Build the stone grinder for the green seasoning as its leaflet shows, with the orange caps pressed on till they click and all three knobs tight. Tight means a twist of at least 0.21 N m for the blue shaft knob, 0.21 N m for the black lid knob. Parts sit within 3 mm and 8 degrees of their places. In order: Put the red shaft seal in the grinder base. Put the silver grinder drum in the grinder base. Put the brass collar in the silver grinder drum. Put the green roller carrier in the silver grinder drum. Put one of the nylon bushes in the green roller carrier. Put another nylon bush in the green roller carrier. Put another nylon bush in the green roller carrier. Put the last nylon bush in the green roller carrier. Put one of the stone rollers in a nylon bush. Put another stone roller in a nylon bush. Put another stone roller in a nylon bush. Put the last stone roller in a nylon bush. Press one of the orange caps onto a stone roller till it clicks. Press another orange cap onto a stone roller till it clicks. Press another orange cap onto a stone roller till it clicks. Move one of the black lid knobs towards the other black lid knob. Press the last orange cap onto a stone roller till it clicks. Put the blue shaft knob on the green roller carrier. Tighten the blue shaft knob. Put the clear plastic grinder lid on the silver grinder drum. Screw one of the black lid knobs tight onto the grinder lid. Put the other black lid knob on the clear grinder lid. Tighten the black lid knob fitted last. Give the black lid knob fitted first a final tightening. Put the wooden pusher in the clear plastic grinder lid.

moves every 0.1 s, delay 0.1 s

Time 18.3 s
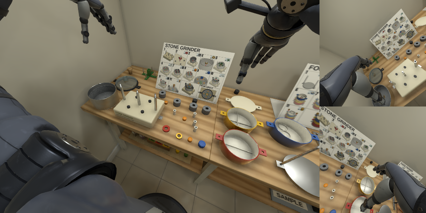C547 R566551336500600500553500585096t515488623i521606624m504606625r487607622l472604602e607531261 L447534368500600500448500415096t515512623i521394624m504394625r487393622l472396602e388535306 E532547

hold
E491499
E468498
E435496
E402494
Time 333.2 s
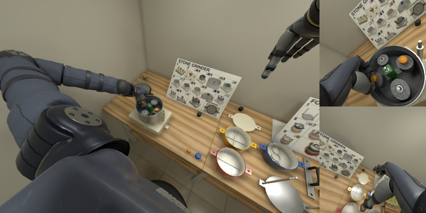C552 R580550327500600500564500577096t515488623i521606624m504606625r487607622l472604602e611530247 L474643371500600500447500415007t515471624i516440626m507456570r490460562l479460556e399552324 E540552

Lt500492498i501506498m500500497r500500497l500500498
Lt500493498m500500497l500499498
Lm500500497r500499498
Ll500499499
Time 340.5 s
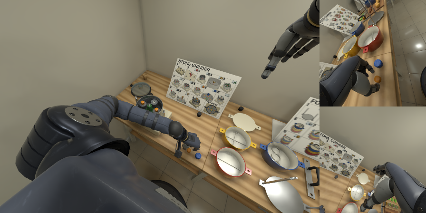C552 R580550327500600500564500577096t515488623i521606624m504606625r487607622l472604602e611530247 L543671308500600500400500508019t515477625i515429626m506457574r490460566l479461560e445605332 E540552

L500509500
L500506500
L500504500
hold
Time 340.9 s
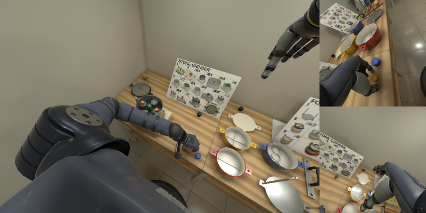C552 R580550327500600500564500577096t515488623i521606624m504606625r487607622l472604602e611530247 L543675308500600501400500508019t515477625i515429626m506457574r490460566l479461560e445606331 E540552

L500501499
hold
hold
Lt500495500i500506500
Lt500494500i500507500
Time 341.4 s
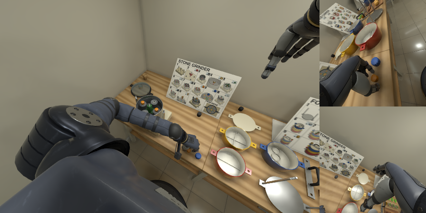C552 R580550327500600500564500577096t515488623i521606624m504606625r487607622l472604602e611530247 L543675308500600501400500508019t515477625i515429626m506457574r490460566l479461560e445606331 E540552

Lt500494500i500508500
Lt500495500i501508500
Lt500495500i501508500
Lt500495500i501509499
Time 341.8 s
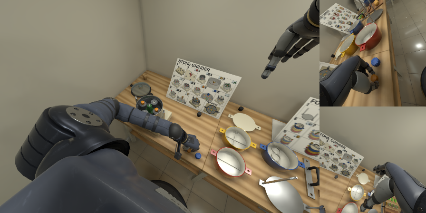C552 R580550327500600500564500577096t515488623i521606624m504606625r487607622l472604602e611530247 L543675307500600500400500508008t515470625i515437627m506457574r490460566l479461560e445606331 E540552

Lt500495498i501509497m500500499r500500499l500500499
Lt501489496i502513495m500500497r500500497l500500498
Lt502484495i503516494l501500497
Lt502484495m500500497r500500497
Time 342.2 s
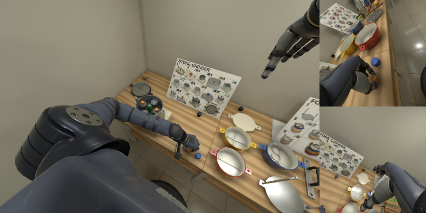C552 R580550327500600500564500577096t515488623i521606624m504606625r487607622l472604602e611530247 L543675307500600500400500508007t515470624i515440626m506456572r490460564l479461559e445606331 E540552

Li502514495m500500497r500500497l501500497
Lm500500497r500500497
Lt501486496m500500497r500500497l500500498
Lm500500497r500500497l500500498
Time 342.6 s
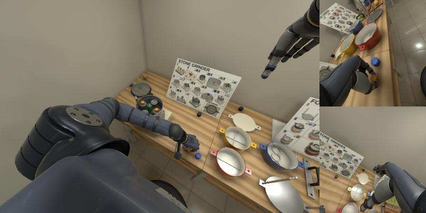C552 R580550327500600500564500577096t515488623i521606624m504606625r487607622l472604602e611530247 L543675307500600500400500508006t515469624i515439626m506456569r490460561l479461555e445606331 E540552

hold
Lm500500497r500499498l500499498
hold
L500499500m500500497r500499498
L500495500m500499498r500499499l500499499
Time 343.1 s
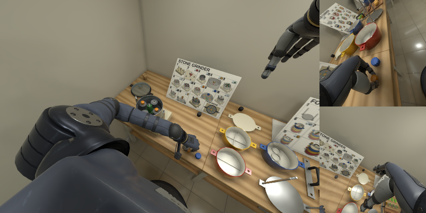C552 R580550327500600500564500577096t515488623i521606624m504606625r487607622l472604602e611530247 L543675307500600500400500508007t515469624i515440626m507456565r490460558l479460553e445606331 E540552

L500489500
L500480500
L500472500t502485496r499499499l500499499
L499466502
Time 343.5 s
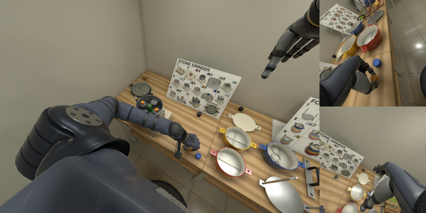C552 R580550327500600500564500577096t515488623i521606624m504606625r487607622l472604602e611530247 L543671307500600500400500508007t515469624i515440626m507455563r490459557l478459552e444605332 E540552

L496464503
L490466507
L484468511
L480470515
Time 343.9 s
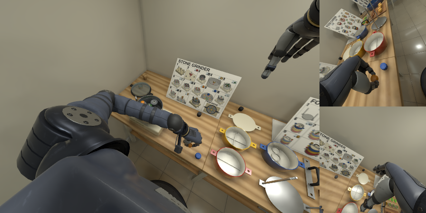C552 R580550327500600500564500577096t515488623i521606624m504606625r487607622l472604602e611530247 L540656309500600501400500508007t515469624i515439626m507455563r490458556l478458551e441599336 E540552

L477471516
L477472515
L478472514
L478472515
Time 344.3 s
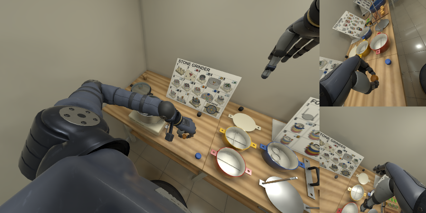C552 R580550327500600500564500577096t515488623i521606624m504606625r487607622l472604602e611530247 L531643315500600501400500508007t515469624i515439626m507455563r490458556l478458551e431587339 E540552

L477473515
L476477516
L474482518499501501500
L472489521499503500500
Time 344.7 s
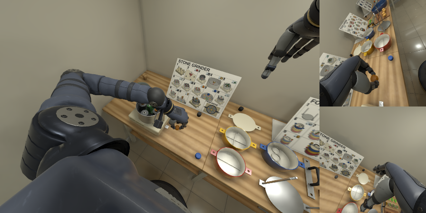C552 R580550327500600500564500577096t515488623i521606624m504606625r487607622l472604602e611530247 L521631322500600501400500508007t515469624i515439626m507455563r490458556l478458551e419575338 E540552

L470495522500504500500
L469498523500504500500
L469499523500504500500
L468500524500505501500
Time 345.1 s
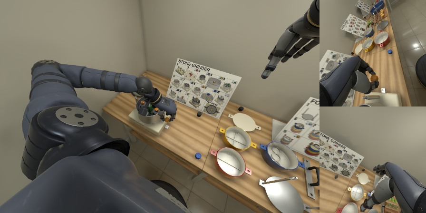C552 R580550327500600500564500577096t515488623i521606624m504606625r487607622l472604602e611530247 L508628331500600500401500513007t515469624i515439626m507455563r490458556l478458551e408563332 E540552

L468501523500505501500
L469500523500505500500
L469500523500504500500
L468500523500504500500
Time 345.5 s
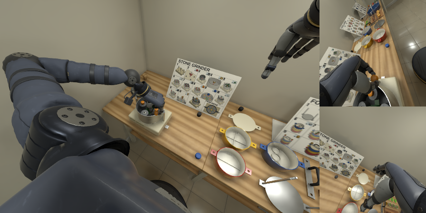C552 R580550327500600500564500577096t515488623i521606624m504606625r487607622l472604602e611530247 L493628343500600500402500520007t515469624i515439626m507455563r490458556l478458551e399552325 E540552

L469500522499505500500
L474503519500504500500
L481507514500503501500
L490510507
